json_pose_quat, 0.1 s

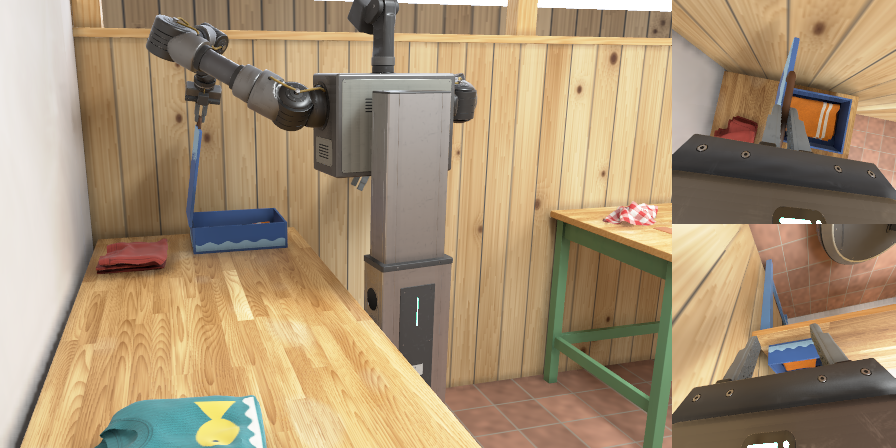R 513 -139 186, 9 41 -91, -99 14 -4, 70. L 580 411 438, 51 6 -86, -13 -98 -14, 10. Base. Camera -1528 802 590, 90 -38 -24, -39 -92 0
{"right": {"position": [0.513, -0.139, 0.186], "rotation": [0.174, -0.642, 0.736, 0.125], "gripper": 0.070}, "left": {"position": [0.580, 0.411, 0.438], "rotation": [0.052, -0.960, 0.080, -0.262], "gripper": 0.010}, "base": [0.000, 0.000, 0.000]}

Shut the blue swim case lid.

{"right": {"rotation": [0.174, -0.642, 0.736, 0.126], "gripper": 0.069}, "left": {"position": [0.575, 0.385, 0.435], "rotation": [0.053, -0.960, 0.086, -0.261], "gripper": 0.005}}
